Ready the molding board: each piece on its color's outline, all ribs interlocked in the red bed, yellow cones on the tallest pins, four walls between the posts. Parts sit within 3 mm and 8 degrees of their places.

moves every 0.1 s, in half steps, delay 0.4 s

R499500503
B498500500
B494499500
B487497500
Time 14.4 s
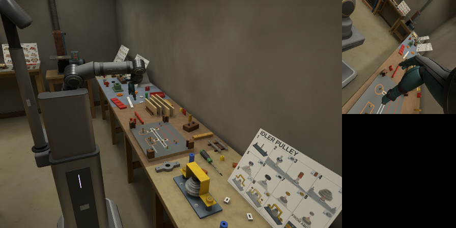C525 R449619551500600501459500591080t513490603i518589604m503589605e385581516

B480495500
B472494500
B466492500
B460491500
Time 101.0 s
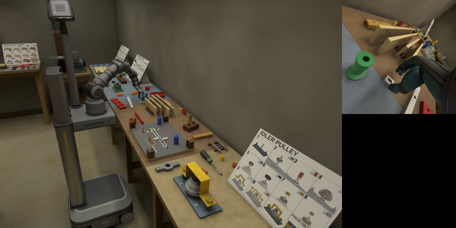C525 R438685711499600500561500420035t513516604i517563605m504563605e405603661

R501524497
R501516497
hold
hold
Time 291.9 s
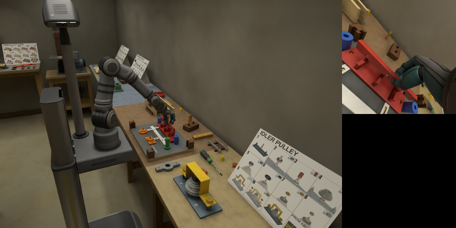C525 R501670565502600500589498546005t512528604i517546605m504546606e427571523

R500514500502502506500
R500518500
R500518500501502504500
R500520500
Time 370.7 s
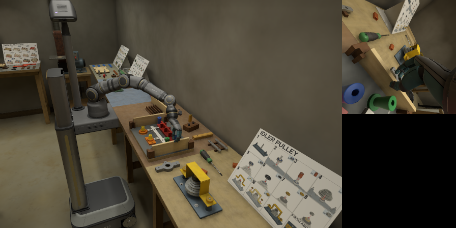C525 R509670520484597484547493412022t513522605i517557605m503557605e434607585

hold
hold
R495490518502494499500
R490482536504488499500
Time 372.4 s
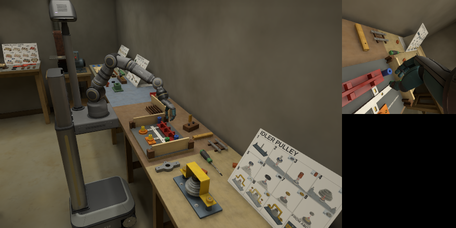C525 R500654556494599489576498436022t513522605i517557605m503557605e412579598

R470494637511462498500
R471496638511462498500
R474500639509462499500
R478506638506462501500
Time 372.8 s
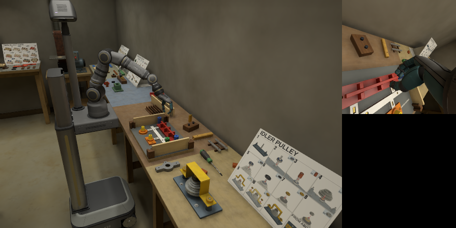C525 R496653575497600493587499451022t513522605i517557605m503557605e402573602

R481512639503462501500
R484516639501462502500
R484518639501462502500
R483518638501462502500
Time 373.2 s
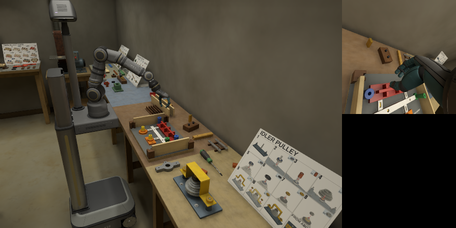C525 R491652599500600498596500472022t513522605i517557605m503557605e395571604

R483518638502462499500
R483518638502464499500
R483518638502464499500
R481518639500464500500
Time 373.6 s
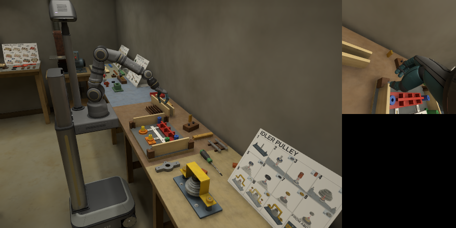C525 R488654620500600499600500492022t513522605i517557605m503557605e394571607

R482520636500462500500
R481528632500462500500e543518524
R483536623501464502500
R486544607503468501500
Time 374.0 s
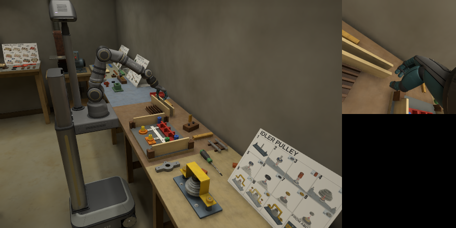C525 R485657642500600499599500512022t513522605i517557605m503557605e397572610

R489544587503472501500
R490540563502478499500
R493532543500484500500
R497520524
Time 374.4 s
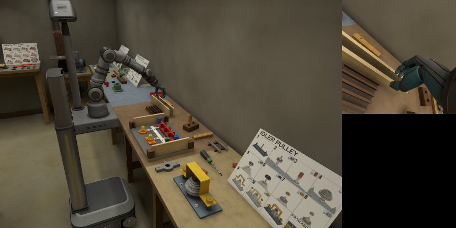C525 R483660660500600499596500530022t513522605i517557605m503557605e403574614

hold
hold
hold
hold
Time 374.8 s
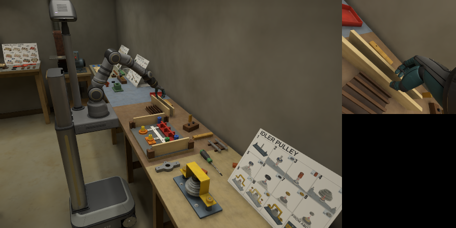C525 R481667674500600499590500543022t513522605i517557605m503557605e408578618

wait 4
R503510498
R503520498
R503530498
R503530498
R502530496
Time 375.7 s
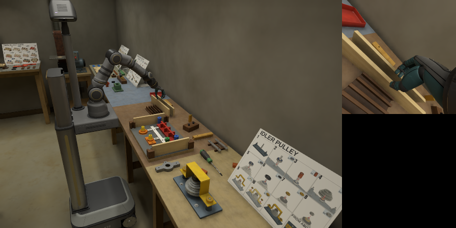C525 R480669676500600499589500546022t513522605i517557605m503557605e409578619

R502530499
R502528499
R502524499
R502518499
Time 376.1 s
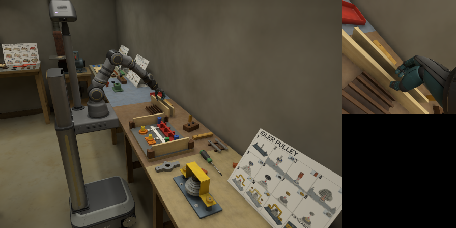C525 R481672676500600499589501546022t513522605i517557605m503557605e411579621

R501510497
hold
Rt500504500i500498500m500497500
Rt500506500i500496500m500495500
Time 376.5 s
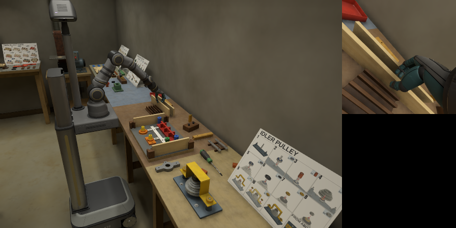C525 R481677676500600499589500546022t513522605i517557605m503556605e412581623

hold
Rt500505500i500496500m500495500
Rt500505500i500496500m500495500
Rt500505500i500496500m500495500
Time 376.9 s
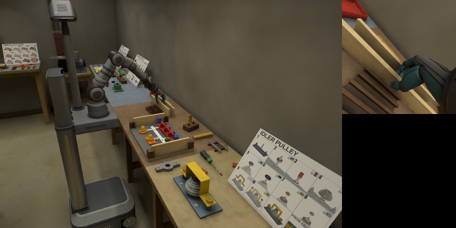C525 R481678675500600499589500546021t513522605i517557605m503556605e412581624

Rt500500499i500496500m500500499
Rt500500499i500495500m500501499
Rt500507498i500498499m500497499
Rt501514496i500495498m500495499
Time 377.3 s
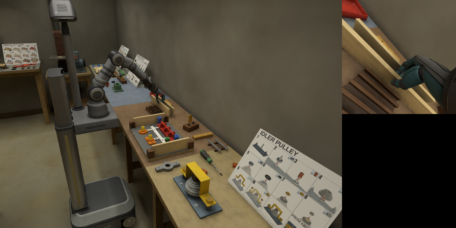C525 R481678675500600499589500546011t513528605i517552605m503551605e412581624

Rt502520493i500492496m500493498
Ri500491496
Rm501493497
R500496500t502517494
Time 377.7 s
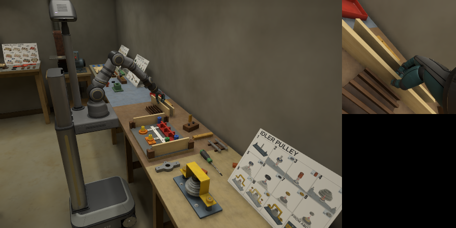C525 R481678675500600499589500546010t513527605i517549606m503550605e412581624

R500488500m501492497
R500476500
R502464499
R502458499
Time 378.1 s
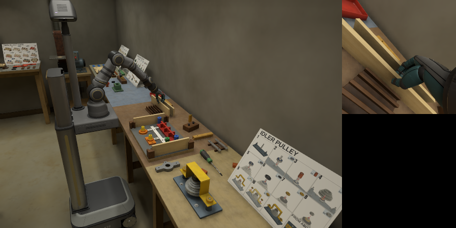C525 R481678675500600499589500546007t513530604i518550605m503550606e412581624

R502454499
R501452497
R501450497
R501446497
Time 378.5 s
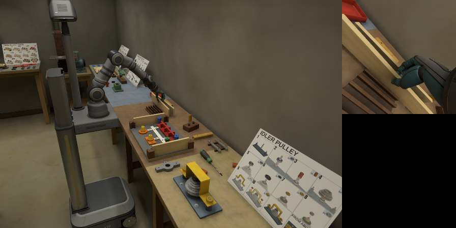C525 R481675675500600499589500546007t513530605i518550605m504550606e411580622

R499436496
R500426493
R499416488
R501414480
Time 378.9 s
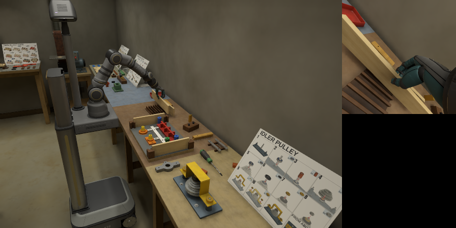C525 R481667675500600499589500546007t513530605i518550605m504549606e410578619

R508428456
R517446430
R527468404500502500500
R534484390
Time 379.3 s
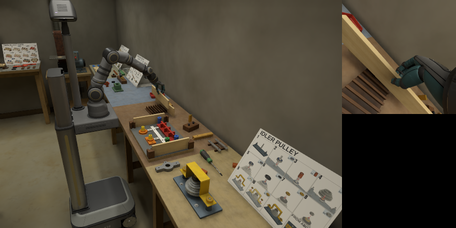C525 R481656674500600499589500545007t513530605i518550605m504549606e406576615

R536494383t501516494m500492496
R538498379
R539498376
R539498376500502500500
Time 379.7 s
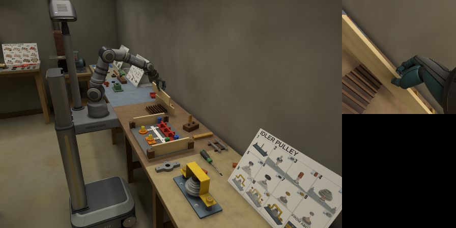C525 R483648664500600499589500545007t513530605i518550605m504549606e401573610

R539498376
R538498379
R538498379e515512451
R538498379
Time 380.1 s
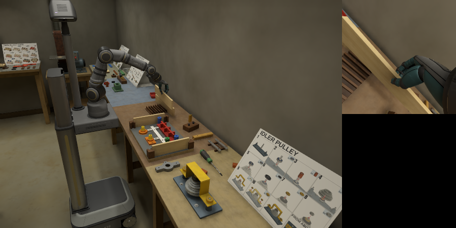C525 R489648645500600499589500545007t514530605i518550605m504549605e400572605

R538496379500502500500
R538498379
R537498380
R536500379
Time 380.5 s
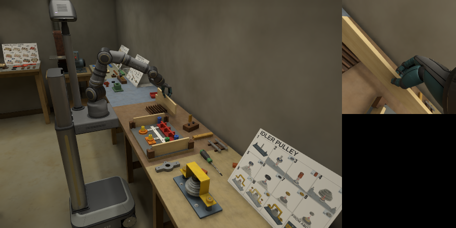C525 R495648627500600500590500544007t514530605i518550605m503549605e401573599

R536498379
R536498379500502500500i499491497m500491496
R537498378
R536500379
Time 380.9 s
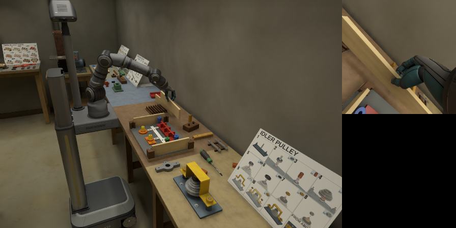C525 R501647610500600500590500543007t514530605i518550605m503549605e405576591

R533500388
R530504402
R523512424
R517522447t499516494
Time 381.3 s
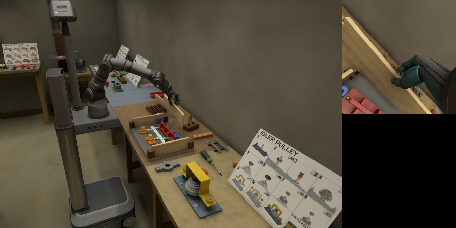C525 R507647589500600500590500543006t514530605i518550605m503548605e409581583

R512532468
R508538483498502501500
R504540492
R502540499
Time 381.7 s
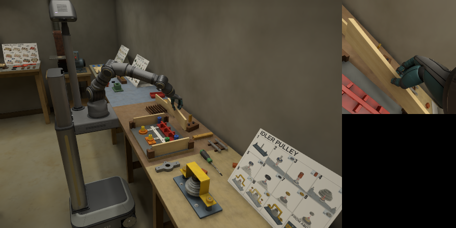C525 R511649574500600500590500543006t514530605i518550605m503548605e414587576

R500538500
R500534500
R500524500
hold
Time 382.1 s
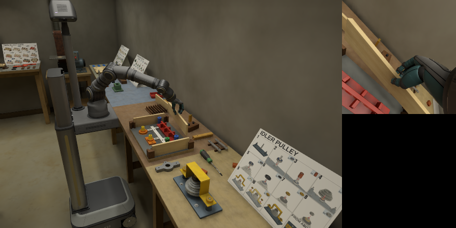C525 R513654571499600499591501542006t514530605i518550605m503548605e416590574

hold
hold
Rt499516494m501491495
hold
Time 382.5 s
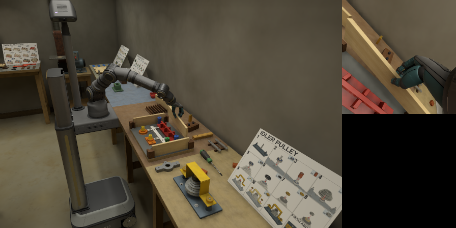C525 R513659571499600499591501542006t514530605i518550605m503548605e417592573

hold
hold
hold
R499498503
hold
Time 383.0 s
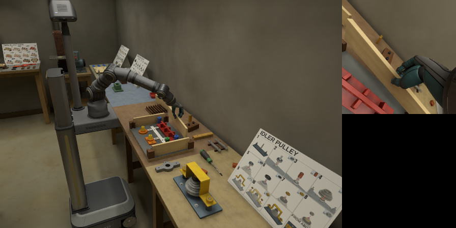C525 R513660571499600499591501542006t514530605i518550605m503548605e417592573

Rt498516494
hold
hold
R500500500502498499500
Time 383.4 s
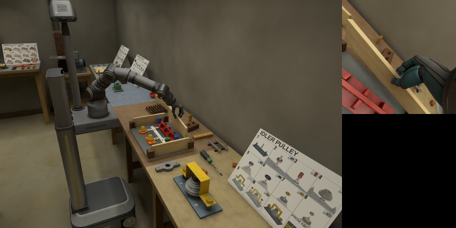C525 R513660571499600499591501542006t514530605i518550605m503548605e417592573

R500500500502496499500
R500502500502494499500
R501500502500492500500
R501502502500492500500
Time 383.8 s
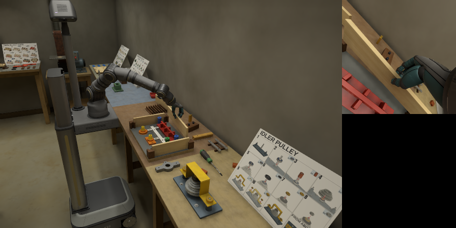C525 R513660571499600499591501542006t513530605i518549605m503548605e417592573

R501502502500492500500
R501502502501492502500
R500500500501492502500
R500500500501492502500
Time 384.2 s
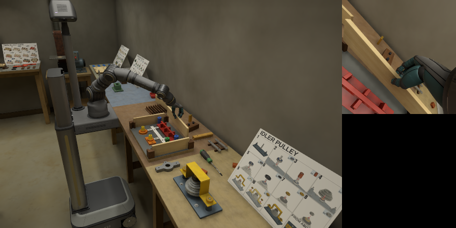C525 R513660571500600500590500545006t513530605i518549605m503548605e417593572

R500502500500492500500
R501502502500492500500
R501502502502494499500
R501500502
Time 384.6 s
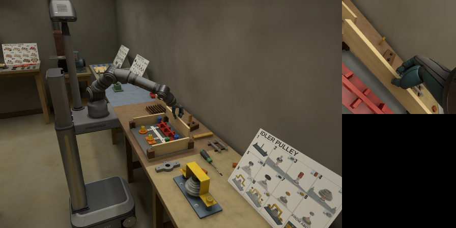C525 R513661571499600500588501548006t513530605i518549605m503548605e418594572

hold
hold
hold
hold
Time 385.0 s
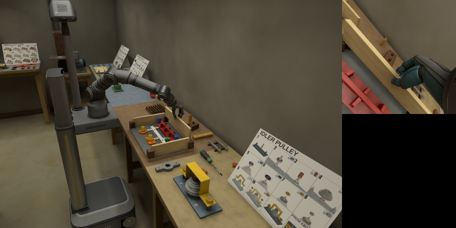C525 R513661571499600500586501552006t513530605i518549605m503548605e418595571

R500500500498502501500
Rt498515495
R500502500498504501500
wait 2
R500500500t499517494m501492496
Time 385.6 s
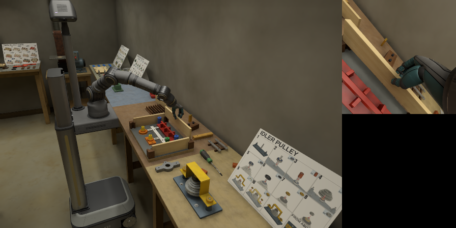C525 R513661571499600501585500552006t513530605i518549605m503548605e418596570

hold
hold
R501498502498502501500
R501498502498504501500
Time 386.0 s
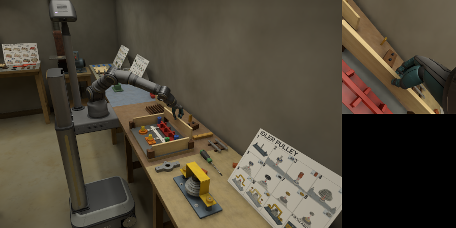C525 R513662571499600500586501551007t512529605i518548605m503548605e418595571

R501498502499506503500
R500498500499506503500
R500498500498506504500
hold
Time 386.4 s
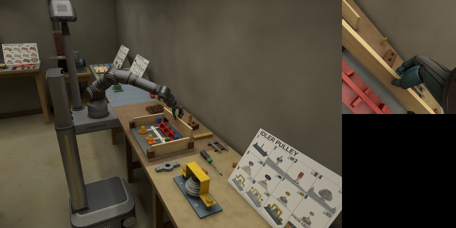C525 R513662571499600500586501551007t512529605i518548605m503548605e418595571

R501498502497506502500
hold
R501498502499506503500t501517494
R501498502499504503500
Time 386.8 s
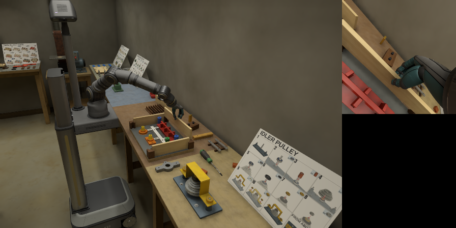C525 R513662571497600500588503548007t512529605i518548605m503548605e419595572

R501498502499504503500
hold
hold
hold
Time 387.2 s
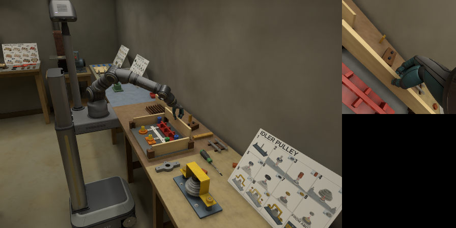C525 R513662571496600499589504546007t512529605i518548605m503548605e419594573

hold
R499500503
R499502503500498500500
R499504503
